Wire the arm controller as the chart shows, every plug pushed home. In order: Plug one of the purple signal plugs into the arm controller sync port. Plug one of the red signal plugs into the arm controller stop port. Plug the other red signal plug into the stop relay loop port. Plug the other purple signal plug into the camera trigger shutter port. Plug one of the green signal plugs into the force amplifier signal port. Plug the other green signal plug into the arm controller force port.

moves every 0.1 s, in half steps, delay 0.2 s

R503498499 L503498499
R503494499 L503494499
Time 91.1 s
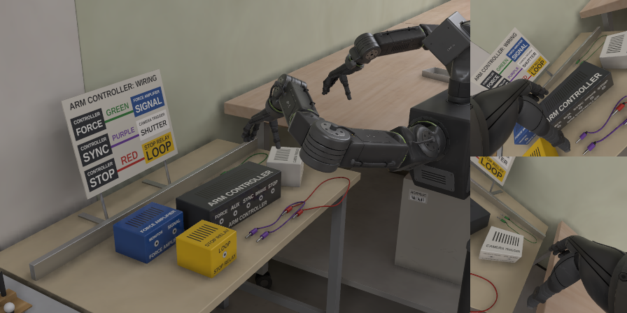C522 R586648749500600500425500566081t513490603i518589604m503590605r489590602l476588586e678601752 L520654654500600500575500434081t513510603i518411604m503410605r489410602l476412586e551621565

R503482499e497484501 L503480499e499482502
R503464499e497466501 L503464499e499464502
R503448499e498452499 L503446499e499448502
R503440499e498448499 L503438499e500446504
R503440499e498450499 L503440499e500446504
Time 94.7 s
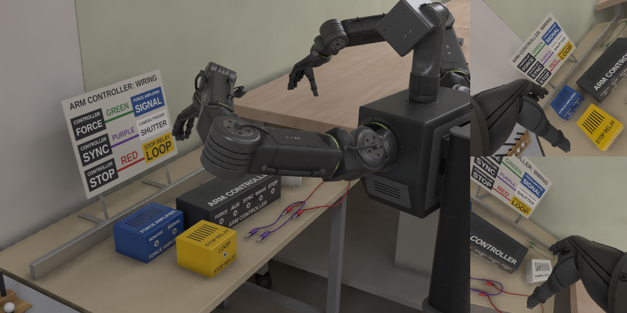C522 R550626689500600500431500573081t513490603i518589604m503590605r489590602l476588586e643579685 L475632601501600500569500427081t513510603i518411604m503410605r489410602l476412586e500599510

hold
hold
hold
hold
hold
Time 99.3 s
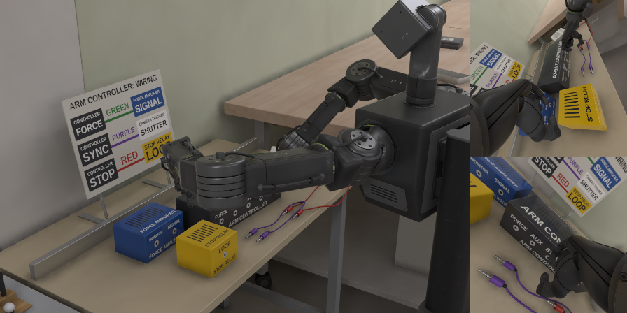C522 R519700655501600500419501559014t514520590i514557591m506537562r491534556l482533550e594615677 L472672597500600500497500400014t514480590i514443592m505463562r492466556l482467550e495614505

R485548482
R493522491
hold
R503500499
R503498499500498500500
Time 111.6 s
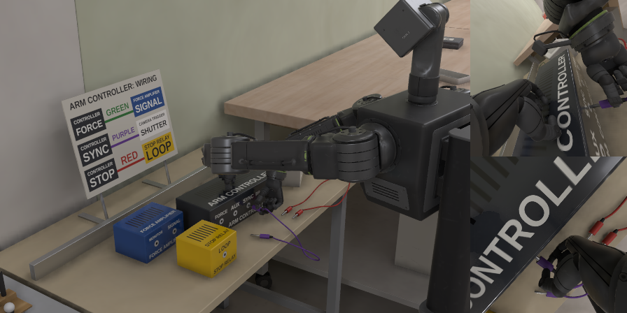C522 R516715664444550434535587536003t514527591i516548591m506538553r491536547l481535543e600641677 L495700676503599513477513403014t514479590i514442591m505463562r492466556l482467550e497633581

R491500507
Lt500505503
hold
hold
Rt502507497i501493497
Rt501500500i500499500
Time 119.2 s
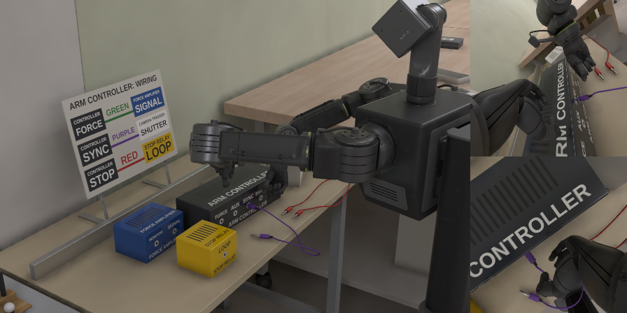C522 R521704670458561433517578560014t514521591i514558591m506536562r492534555l482533550e606630683 L494688657502599514478514404015t514479591i514442591m505463562r492466556l482467550e488619563

R519464511526466504500 L499470397
R520468514526466504500 L498474413
R521474515526464504500 L500480434
R525478517526464504500 L501486456
R527482516526466504500
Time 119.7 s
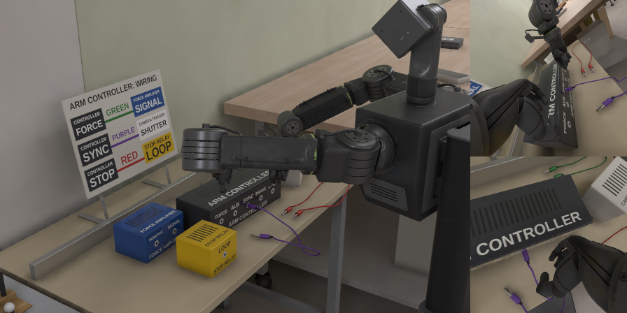C522 R525696673474574438497563577014t514521591i514558591m506536562r492534555l482533550e608621685 L493681635503599514478514404014t514479591i514442591m505463562r492466556l482467550e485613540

R531488518526466504500e519472507
R533494519527466502500e518474506
R533500519527466502500
R531506518526466504500
R527514516526466504500
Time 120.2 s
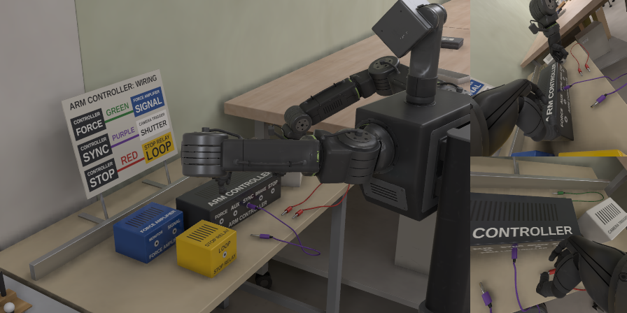C522 R532694677488585450473546585014t514521591i514558591m506536562r492534555l482533550e613615687 L492680631503599513477514404014t514479591i514442591m505463562r492466556l482467550e486613534

R526518515526466504500
R523522512526466504500
R523526509526466504500
R521532508527466505500
R518534506527466505500e511526504
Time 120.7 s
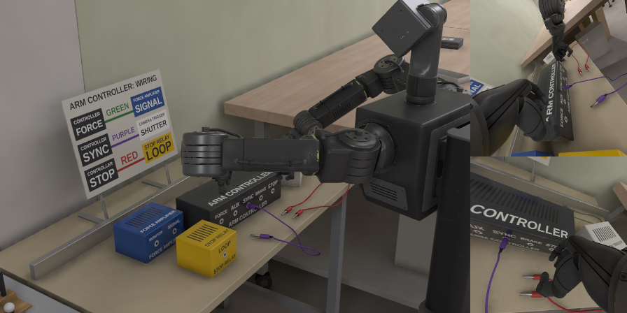C522 R538698682497594466449528582014t514521591i514558591m506536563r492534555l482533550e617614688 L492680631503599513477514404014t514479591i514442591m505463562r492466556l482467550e486613534

R518538506526466504500e512534503 Le500500504
R516540505526466504500e512536503
R516538505526466504500e506528501
R515536506526468504500e504524500
R514530504521474503500e509528501
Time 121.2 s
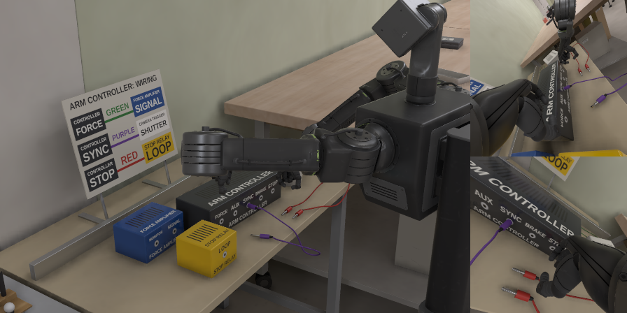C522 R541706684501599486428510569014t514521591i514558591m506536563r492534555l482533550e620619689 L492680631503599513477514404014t514479591i514442591m505463562r492466556l482467550e486612534

R511522502515480502500e509524501
R507516500511488502500e507524500
hold
R503502499502498501500
hold
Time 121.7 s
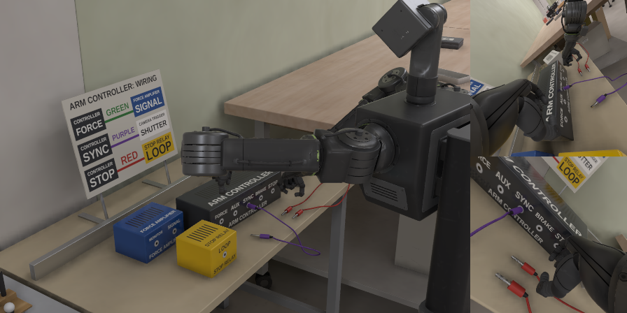C522 R543712685501600500417501556014t514521591i514558591m506536563r492534555l482533550e622624689 L492680631503599513477514404014t514479591i514442591m505463562r492466556l482467550e486613534

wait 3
R503498499
hold
hold
R498516499500498500500
R493532496500496500500
R489544496500494500500
R489544496502494501500
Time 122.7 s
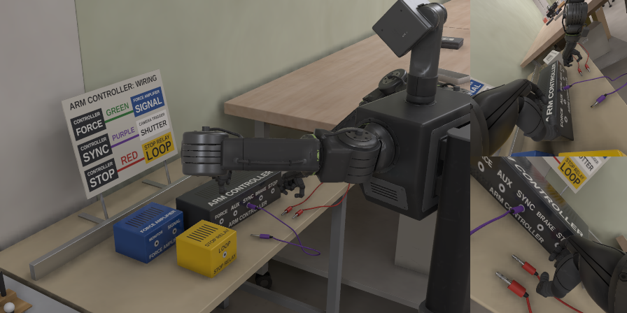C522 R543714685500600500417500555014t514521591i514558591m506536563r492534555l482533550e623626689 L492680631503599513477514404014t514479591i514442591m505463562r492466556l482467550e486612534

R493540496
R499532497501498503500
R501526498499498502500
R501524498
R501516498e489508496
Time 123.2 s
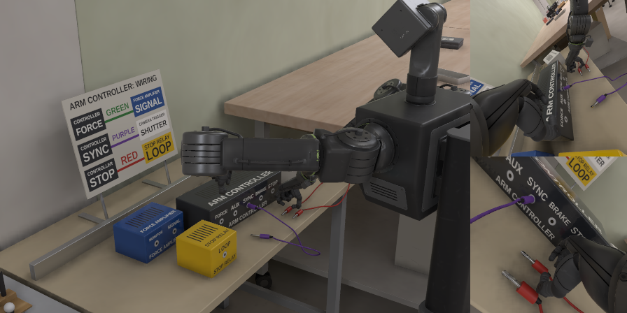C522 R541723684500600500415500552014t514521591i514558591m506536563r492534555l482533550e619633688 L492680631503599513477514404014t514479591i514442591m505463562r492466556l482467550e486612534

hold
hold
hold
R505500499t500503500i500498501
Rt500505500i500496501
R507498497
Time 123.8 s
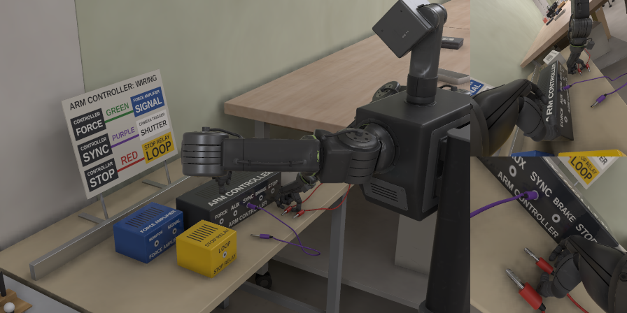C522 R541726684500600500415500552014t514521590i514558591m506536563r492534555l482533550e618634687 L492680631503599513477514404014t514479591i514442591m505463562r492466556l482467550e486613534

R507498497i501495500
Ri501495500
Rt501502500i501495500
Ri500495500
Rt500498500i499500500
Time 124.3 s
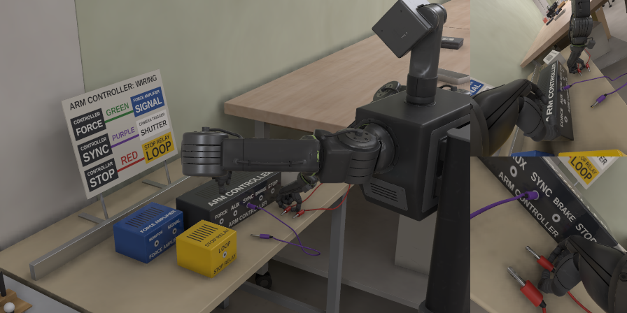C522 R542726684500600500415500552006t514526591i515552591m506536563r492534555l482533550e619634687 L492680631503599513477514404014t514479591i514442591m505463562r492466556l482467550e486613534

Rt500504497i501495497m500500499r500500499
Rt501511494i502491494m500500497r500500497l500500498
Rt502515493i503487492
Rm500500497
Rt502513494i503487493m500500497r500500498l501500498
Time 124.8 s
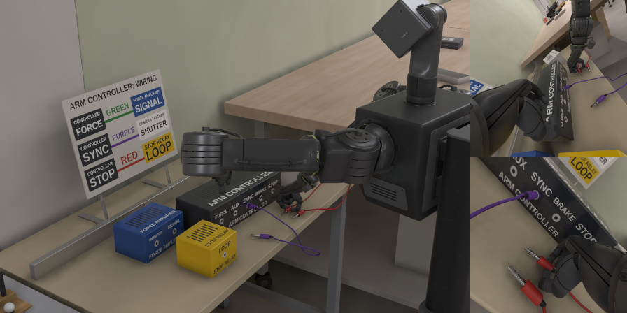C522 R542726684500600500415500552003t514527589i516548591m506536561r492534554l482533549e619634687 L492680631503599513477514404014t514479591i514442591m505463562r492466556l482467550e486613534

Rr500500498
Rm500500497r500500498l501500498
Rr500500498l500500498
hold
Rm500500498r500500498l500500498
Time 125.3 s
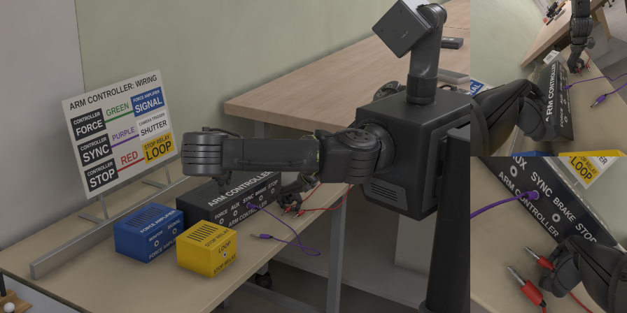C522 R542726684500600500415500552002t515528589i515548591m506536556r492533551l483533546e619634687 L492680631503599513477514404014t514479591i514442591m505463562r492466556l482467550e486613534

hold
R503496499
R503484499m500501498r499501499l500501499
R503472499500502500500
R503468499496508500500
R504474498491516499500
R504482500486526496500r500501499l500501499
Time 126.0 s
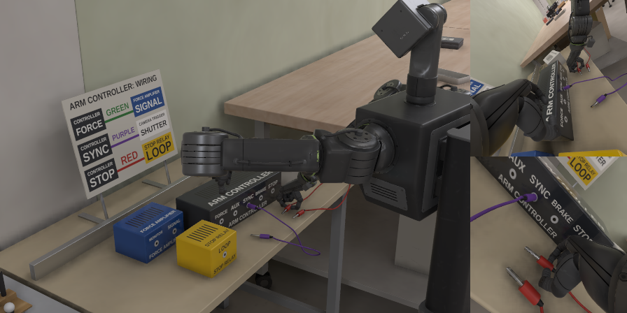C522 R542723684500600500415500552002t515528589i515548591m506537553r492534548l482534543e620633688 L492680631503599513477514404014t514479591i514442591m505463562r492466556l482467550e486613534

R504486500481534496500
R504488500480538495500e489492498
R505490499479540497500e489494498
R505492499479540497500
R505494499479540497500 L504500500
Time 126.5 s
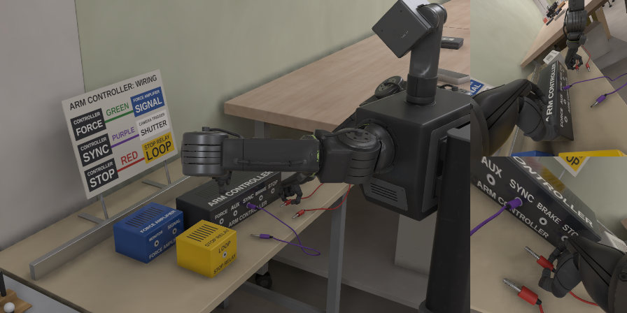C522 R542719684501599489427508568002t515528589i515548591m506537553r492535547l482535543e620630688 L492680631503599513477514404014t514479591i514442591m505463562r492466556l482467550e486613534

R507494500479538497500 L507502516500498500500
R507496500480538495500 L512508538500494500500
R507496500480538495500 L519514565500488500500
R507498500477540496500 L525518587500482500500e501492600
R507496500479540497500 L532522603502480501500e507496616
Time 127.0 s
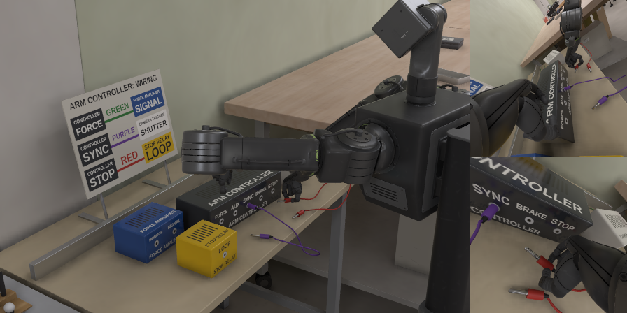C522 R543718683498596472452523584002t515528589i515548591m506537553r492535547l482535542e620630688 L493681634503599513479514403014t514479591i514442591m505463562r492466556l482467550e486612537

R507496500479540497500 L534524611502478501500e514510620
R507496500479540497500 L536524615502478501500
R508498498479540497500 L535524617502476501500
R508498498480538495500e497504498 L533526616502476501500
R508498498480538495500 L533526616503476502500
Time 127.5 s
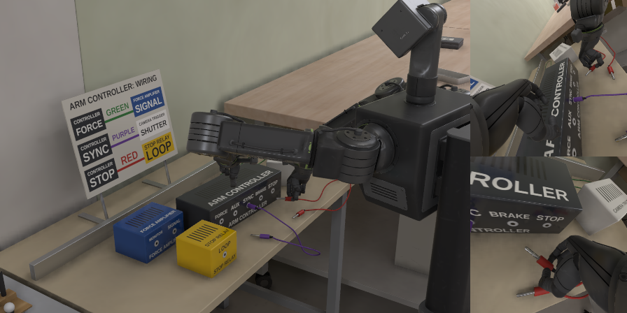C522 R544717683489590458480539590002t515528589i515548591m506537553r492535547l482535542e620632688 L499686656502599513493513401014t514479591i514442591m505463562r492466556l482467550e488612561

R505496499477540496500 L533524616503476502500
R507498497477540496500 L533524613503478502500
R507498497479540497500 L529522599502480501500
R509498496479538497500 L523522582502482501500e567532582
R508498495479538497500 L517520557
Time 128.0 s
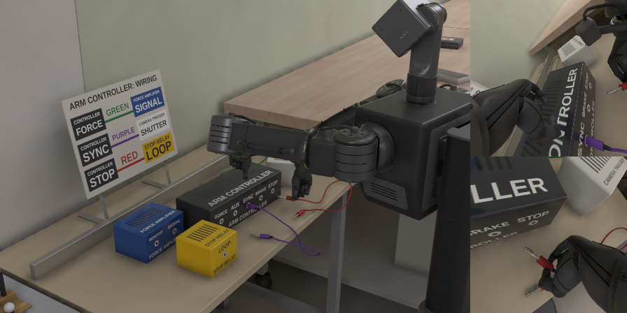C522 R545717682477583448509555583002t515528589i515548591m506537553r492535547l482535542e621633688 L506692683499599513510513401014t514479591i514442591m505463562r492466556l482467550e498623585

R508496495479538497500 L512522535502492504500
R506498494480538495500e503504499 L504524516
R506498494481534496500 L501528505
R505496496486526496500 L500526500
R504496498489520498500 L501524498
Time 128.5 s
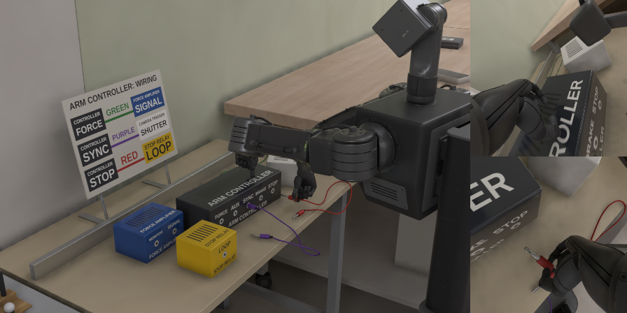C522 R546716682463574444534567566002t515528589i515548591m506537553r492535547l482535542e623635688 L510698696497599513519513403014t514479591i514442591m505463562r492466556l482467550e509629597

Rt501513494i503487492r500501500 L502518497
hold
hold
Lt502502503
hold
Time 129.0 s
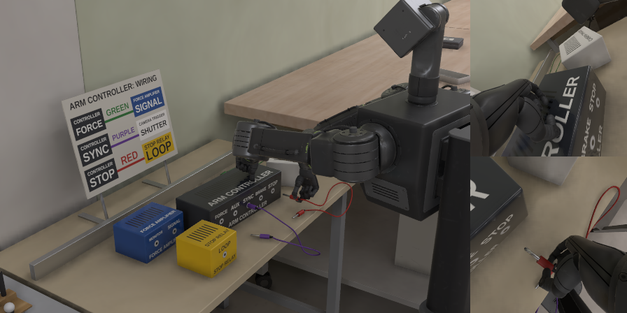C522 R547716681456571445544571556002t514528590i515548591m506537553r492536547l482535542e624635688 L511701696497599513519514403013t513478588i514442591m505463562r492466556l482467550e511631598

Lt502503504
hold
R498502499
R497502501 Lt502504505
hold
Lt503505505
Lt503505505
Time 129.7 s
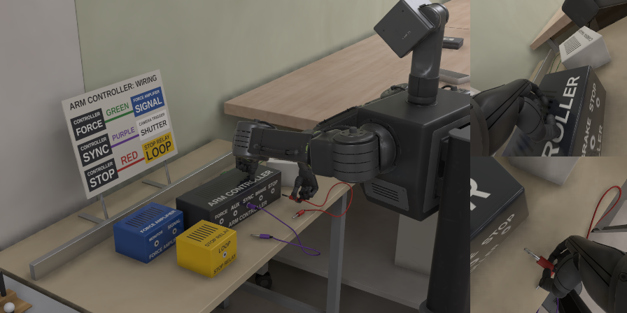C522 R546716681456571445544571556002t514528590i515548591m506537553r492536547l482535542e623636688 L510701696497599513519514403013t513478589i514442591m505463562r492466556l482467550e511631599

hold
Lt503505505
R495500504500504500500 Lt503506506
R483498513500508500500
R472498520498512499500
R467498524498512499500
R469500521500512500500 Lt503507505
R477500519
